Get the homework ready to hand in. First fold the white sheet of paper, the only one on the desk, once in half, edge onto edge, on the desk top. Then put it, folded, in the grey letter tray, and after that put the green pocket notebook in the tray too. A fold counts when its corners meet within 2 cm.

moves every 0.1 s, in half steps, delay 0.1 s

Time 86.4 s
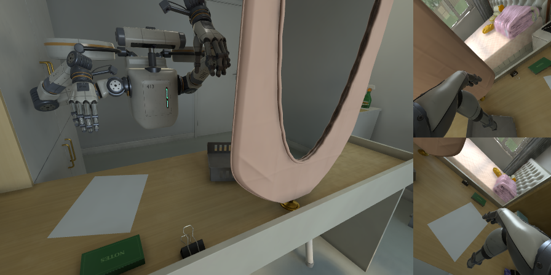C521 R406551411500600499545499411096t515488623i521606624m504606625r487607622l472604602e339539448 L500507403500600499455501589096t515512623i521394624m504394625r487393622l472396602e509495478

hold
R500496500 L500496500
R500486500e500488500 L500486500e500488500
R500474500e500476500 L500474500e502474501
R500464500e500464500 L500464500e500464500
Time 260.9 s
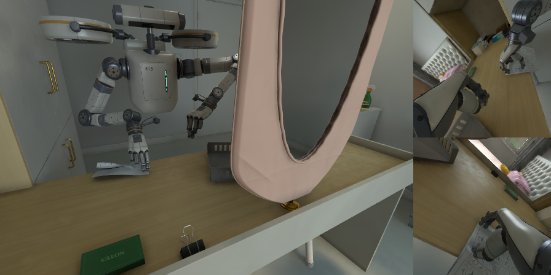C521 R435607436501600497543497410055t515511624i524581625m506580625r490541566l479539559e360568482 L486575449482595476556530577000t514460623i524452625m506451624r490458560l479460554e544501523

R502504497500502500500t500495500m500503500
hold
Rt500500501m500499500
Rt500502500
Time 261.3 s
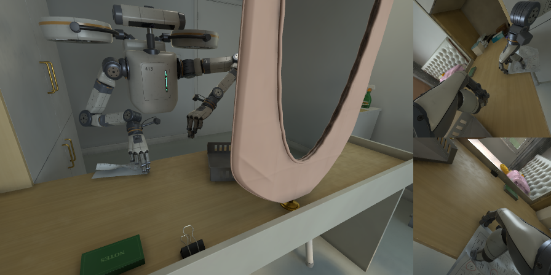C521 R436607435501600497542497409066t515504624i524584625m506585625r490541566l479539559e361569482 L486575449482595476556530577000t514460623i524452625m506451624r490458560l479460554e544501523

Rt500503500
hold
Rt501504500
hold
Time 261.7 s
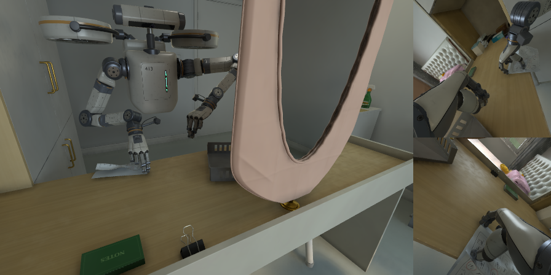C521 R436607435501600498542497409064t515505624i524584625m506585625r490541566l479539559e361569482 L486575449482595476556530577000t514460623i524452625m506451624r490458560l479460554e544501523

Rt501505500 Li500498500
hold
R499504497502500501500t501502501i500503500m500502500
R501504498503500502500
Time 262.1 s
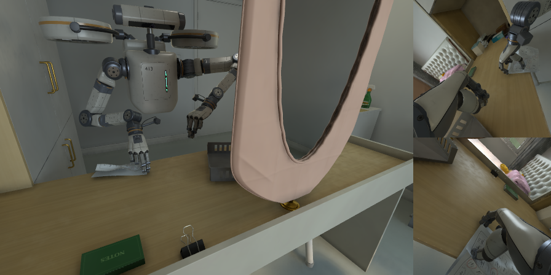C521 R436607435501600498542498409062t515508624i524584625m506585625r490541566l479539559e361569482 L486575449482595476556530577000t514460623i523453625m506451624r490458560l479460554e544501523

R501504498503496502500i500502500
R503504499502488501500
R502504497500482500500
R503504492500476500500t500499500
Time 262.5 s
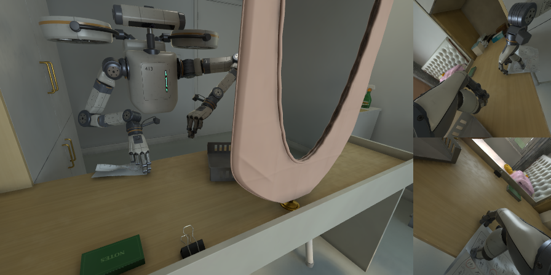C521 R436607435500600500547500412064t516507625i524587625m506586625r490541566l479539559e361569480 L486575449482595476556530577000t514460623i523453625m506451624r490458560l479460554e544501523

R502504487500472500500t499503500i500497500m500498500
R501504484500472500500t498508499i500495500m500496500r500500497l500500498
R500504486500476500500t498512499i500494500m500495500l501500497
R499504490r500500497
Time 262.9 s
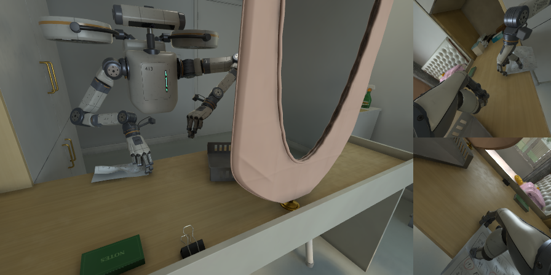C521 R437607432500600500563501423058t517510625i524583625m506583625r490541564l479539558e357565473 L486575449482595476556530577000t514460623i523453625m506451624r490458560l479460554e544501523

Ri500495500m500496500r500500497l501501497 Li501497500
Rm500496500
Rt500501500i500496500r500500497l500500498
Rr500501499l500501499
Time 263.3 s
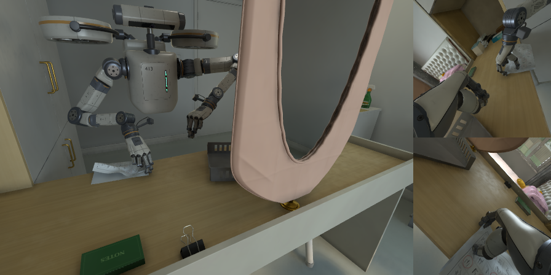C521 R437607432500600500566500425046t516517624i524579625m506578625r490541561l479540555e356564471 L486575449482595476556530577000t514460623i523453625m506451624r490458560l479460554e544501523

Rm500498500r500501500l500500501
Ri500498500r500500502 Lt500498499
R497502501t499500500l500499502
R500500500r500500502
R501496498500498500500l500500502
R502492497i500499500r500500502
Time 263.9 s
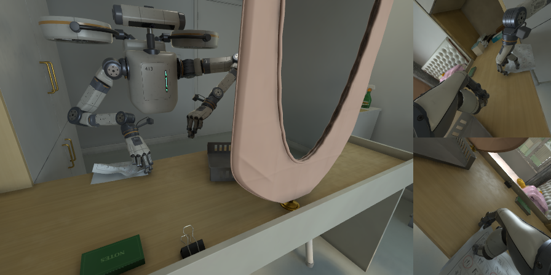C521 R437607432500600500566500425044t515517624i524576625m506576625r491541562l479539556e356564471 L486575449482595476556530577000t514460623i523453625m506451624r490458560l479460554e544501523

R502488497i500499500
R504484498
R503482495
R503480495m500499501
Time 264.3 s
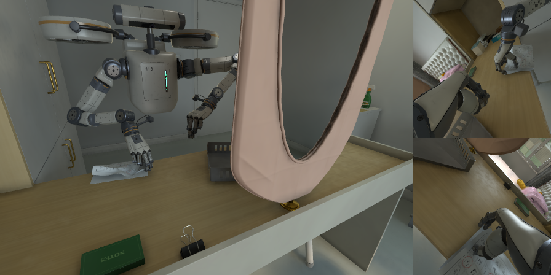C521 R437604431500600500566500425043t515517624i524575625m506576625r491541564l479540558e356564470 L486575449482595476556530577000t514460623i523453625m506451624r490458560l479460554e544501523

R496478495499500497500
R481470492498498492500r500500501l500500501
R469464489499498487500t500501500i500499500
R465462491498496484500t500497500i500504500m500505500r499500502l500500501
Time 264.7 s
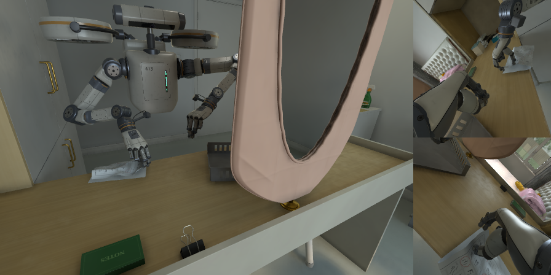C521 R435598429504600499567497426043t515517624i524575625m506575626r491541564l478540558e353561468 L486575449482595476556530577000t514460623i523453625m506451624r490458560l479460554e544501523

R462464492497496483500t500490500i500511500m500512500l500500501
R461464491497496483500i500511500
R458468491494498487500l501499501e448432523
R448478492492504490500e461454558
